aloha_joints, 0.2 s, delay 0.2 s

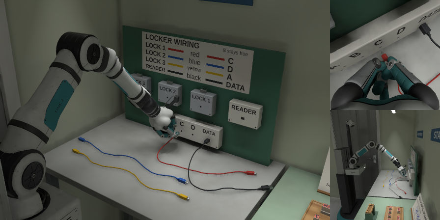R joints -5 44 89 116 -24 57, 798 -21 65, 58 -31 -76, -82 -17 -55, 15, tips 0 19 122, -21 7 81, 11 8 142, -11 8 142, 11 13 101. Torso joints 613. Base. Camera -394 -711 788, 77 48 -41, 53 -85 1
[-0.094, 0.770, 1.557, 2.024, -0.413, 0.988, 0.09, 0.000, 0.019, 0.122, -0.021, 0.007, 0.081, 0.011, 0.008, 0.142, -0.011, 0.008, 0.142, 0.011, 0.013, 0.101, 0.613, 0.000, 0.000, 0.000]

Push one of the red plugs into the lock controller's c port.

[-0.091, 0.786, 1.523, 2.089, -0.437, 0.932, 0.00, 0.000, 0.027, 0.109, -0.020, 0.006, 0.092, -0.002, 0.005, 0.136, 0.003, 0.005, 0.135, 0.018, 0.009, 0.094, 0.613, 0.000, 0.000, 0.000]
